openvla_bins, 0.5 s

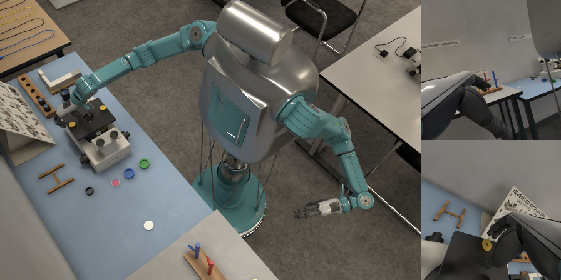R -583 -70 1543, -6 54 84, -97 16 -18, 48, tips 15 15 124, 21 77 125, 4 79 125. L 360 269 1428, -76 22 61, 60 -13 79, 96, tips 15 12 123, 21 -106 124, 4 -106 125. Base. Camera 1471, 6 -54 -84

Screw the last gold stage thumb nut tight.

128 130 131 128 128 128 98 128 133 128 128 122 128 128 122 128 128 128 128 128 128 128 255 128 128 128 128 128 128 128 128 128 128 128 128
